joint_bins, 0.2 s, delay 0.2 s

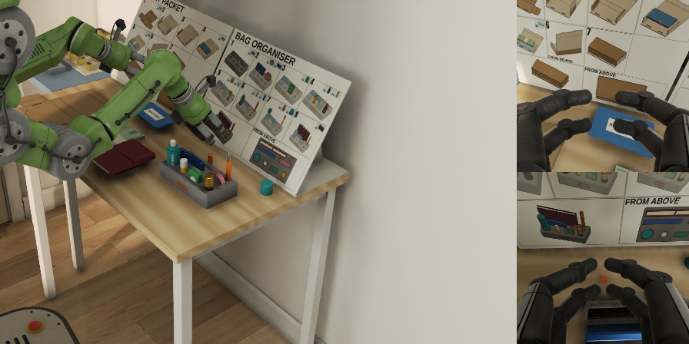R joints -21 -9 49 71 144 95 -106, 601 -35 88, 55 7 -84, 13 -99 0, 7, tips 18 -13 144, 18 10 143, -18 11 143, -18 -11 144. L joints 0 -49 75 82 140 67 -83, 554 274 158, 76 31 -57, 38 -93 0, 24, tips 18 20 131, 18 -20 131, -18 -20 131, -18 20 131. Torso joints 641. Base. Camera -134 -1261 878, 50 69 -53, 83 -56 6

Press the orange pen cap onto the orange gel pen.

128 128 128 128 128 128 128 44 128 128 128 128 128 128 128 128 128 128 128 128 128 128 128 128 128 128 128 48 128 128 128 128 128 128 128 128 128 128 128 128 128 128 128 128
